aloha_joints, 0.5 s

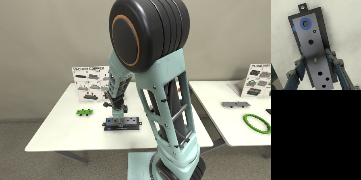R joints -41 23 -3 130 2 27 -53, 312 224 52, 0 0 -100, 100 0 0, 51. Torso joints 397. Base. Camera 1 133 675, 70 -2 -71, -2 -100 0
[-0.712, 0.399, -0.045, 2.278, 0.037, 0.463, -0.932, 0.37, 0.397, 0.000, 0.000, 0.000]

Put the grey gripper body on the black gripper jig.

[-0.710, 0.418, -0.044, 2.280, 0.036, 0.440, -0.930, 0.28, 0.397, 0.000, 0.000, 0.000]
